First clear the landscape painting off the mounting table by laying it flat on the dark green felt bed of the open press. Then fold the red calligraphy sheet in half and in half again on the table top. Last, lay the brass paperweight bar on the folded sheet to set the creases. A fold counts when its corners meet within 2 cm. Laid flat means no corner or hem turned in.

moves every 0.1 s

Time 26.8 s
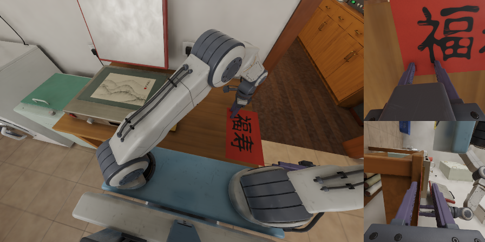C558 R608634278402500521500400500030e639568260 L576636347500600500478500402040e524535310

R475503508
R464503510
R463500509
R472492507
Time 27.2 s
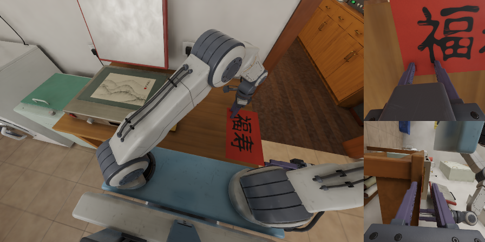C558 R599635281402500521500400500030e639565263 L576636347500600500478500402040e524535310

R483484504
R492478502497500500500
R496477501495500501500
R495482502491500502500
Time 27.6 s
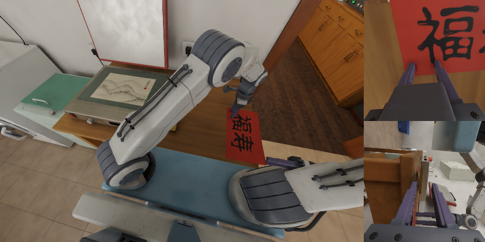C558 R594629282402500521500400502030e637558264 L576636347500600500478500402040e524535310

R490488504487500503500
R480495506483500504500
R470500509480500505500
R462502510478500506500
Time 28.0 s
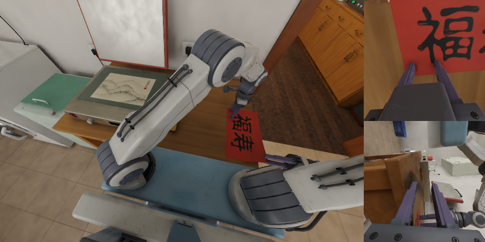C558 R589626284402500521504402519030e635555266 L576636347500600500478500402040e524535310

R458502511478500505500
R463502510481500504500
R471502508486500503500
R483502505
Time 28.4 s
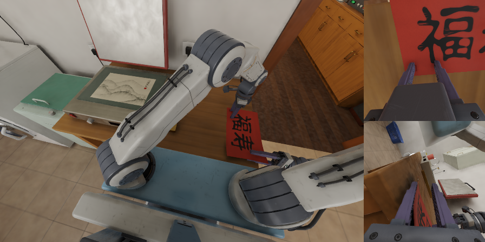C558 R577627287402500521509409540030e634554272 L576636347500600500478500402040e524535310

hold
hold
R499500500
hold
hold
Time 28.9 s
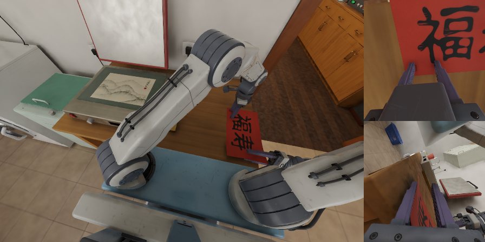C558 R574627287402500521510410543030e634554273 L576636347500600500478500402040e524535310

R500500500500500500470
hold
L500503499
hold
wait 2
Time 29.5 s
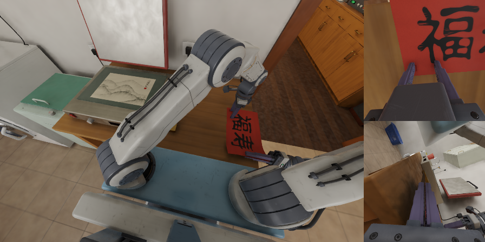C558 R569625292402500522510410543002e628552277 L570634351500600500478500402040e519533314

R501496501495500501500
R501491503486500503500
R502483506474500506500 L500503499499500498500
R502478510464499508500 L500503500498500495500
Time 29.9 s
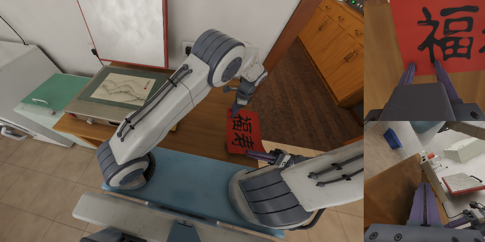C558 R575624288402500521513419558002e633552273 L576636347501600500478500402040e524535310

R503473515455500510500 L499503500497500490500
R504471519448500512500 L499503499496500485500
R505471524443500513500 L499503499495500481500
R506473528439500514500 L499503499495500479500
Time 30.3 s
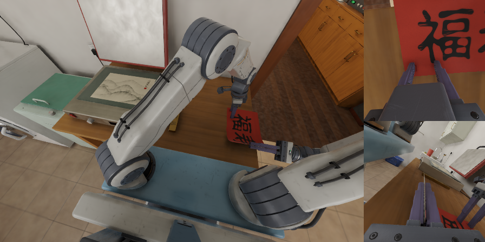C558 R576615295402501521519466592002e628543276 L576636347517598496478500402040e520531311

R507476532437500515500 L499503499495500479500
R508480534436501515500 L499503500495500479500
R508485536437501515500 L499503500494500479500
R508490537437500515500 L498503500494500479500
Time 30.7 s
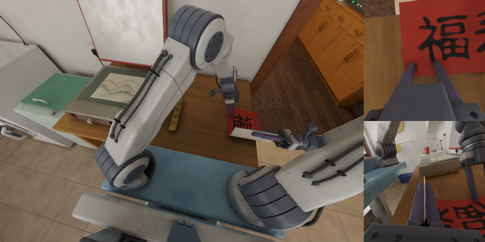C558 R579609306402500521519538591002e623538282 L576635347540591491478500402040e513527314

R508495537437500515500 L498504500494500479500
R508499536437500514500 L498504500495500479500
R507503533440500513500 L498504500495500479500
R506506529445500512500 L498504500495500479500
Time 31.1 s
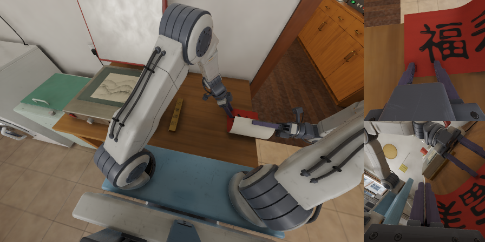C558 R581608317402500520509589545002e620540288 L575635347561578486478500402040e508527319

R507508531452501511500 L498504500495500480500
R508509537462501508500 L498504500496500484500
R510511547473501506500 L498504500497500489500
R512516555483500504500 L499504500498500494500
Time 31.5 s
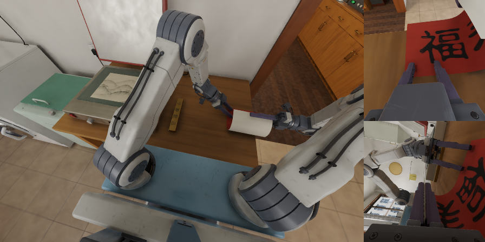C558 R584611330402500521501600505002e619546295 L575635347574565483478500402040e506531324

R513522558
R512529556 L499505500
R510533548
R508536537
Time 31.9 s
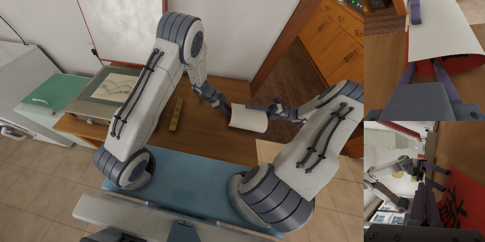C558 R588621347402500520500600500002e618560304 L575635347576563483478500402040e505532325

R505535525
R503531514
R501524507
R501518503
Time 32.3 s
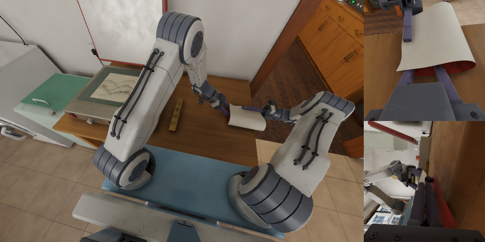C558 R588630352402500521500600500002e618573307 L575635347576563483478500402040e505532325

R500512501 L496503501
L490501502500499502500
L481497504500499503500
L472492506501499506500
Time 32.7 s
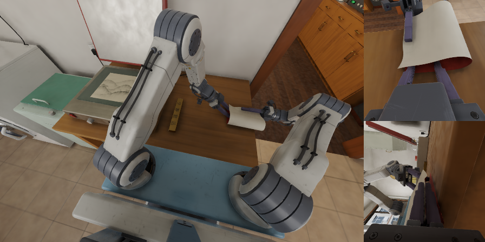C558 R583630357402500521500600500002e612573311 L566632352574565483478500402040e498529330

L469484506502499511500
R500501500 L470476504504499517500
L478471500504498523500
L487469496505495527500
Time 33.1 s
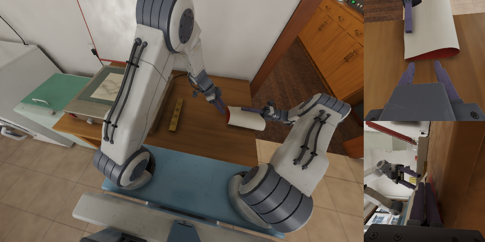C558 R583630357402500521500600500002e612573311 L557625353561578486480499402040e493519324

L498469493505491528500
L506470490504487527500
L512472488503483525500
L516477487501478524500
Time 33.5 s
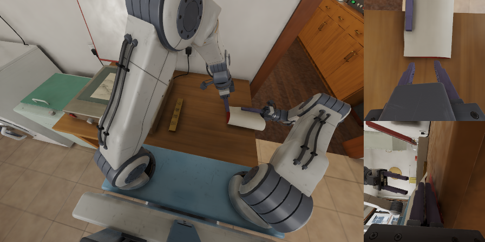C558 R588632353402500521500600500002e618575307 L564617345536593496494498400040e501513306

L519482486500473522500
L522487484498465521500
L525491482497457520500
L528495481495450517500
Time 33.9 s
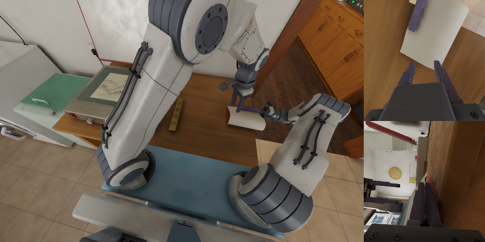C558 R589632353402500521500600500002e618575307 L572613339513599503533499406040e509514300

L529499481494445513500
L528503482494442509500
L526505482495441506500
L522506485496446503500
